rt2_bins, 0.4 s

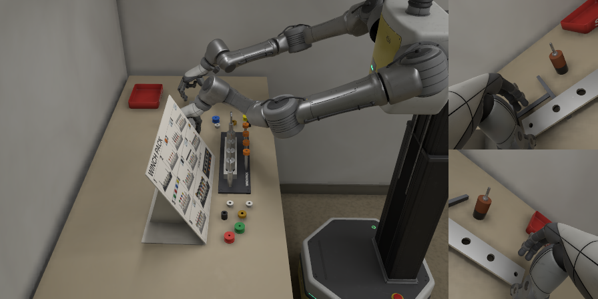R 764 -363 57, 0 0 -100, 100 1 0, 51, tips 13 17 134, 26 84 136, 7 85 135, -11 43 71. L 764 -81 57, 0 0 -100, -100 0 0, 51, tips 13 -17 134, 26 -85 136, 7 -85 135, -11 -43 71. Base. Camera 582 1278 988, 3 -80 -59, -100 -3 0

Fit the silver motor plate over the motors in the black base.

0 129 127 110 128 128 128 155 129 133 128 128 124 128 128 124 128 128 128 128 128 128 110 128 128 130 152 129 123 128 128 132 128 128 131 128 128 128 128 128 128 128
